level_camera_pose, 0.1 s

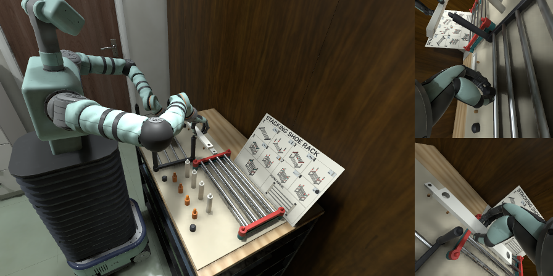R 2 584 816, 1 100 0, 88 -1 47, 21, tips 13 23 104, 20 57 105, 5 57 105. L -148 720 999, 12 96 25, -91 1 41, 15, tips 13 -25 104, 21 -53 105, 5 -52 105. Base. Camera 783, 4 60 80, 100 -7 0
R501646454501600500588499547021t500500500i500500500m500500500 L463680500512596525409501541015t500500500i500500500m500500500 B500500500

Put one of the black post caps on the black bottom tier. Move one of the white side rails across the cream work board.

R496649441500600499588501547006t502519493i499489497m499491496 L458680492513596525412500548001t503479493i497512496m500510496
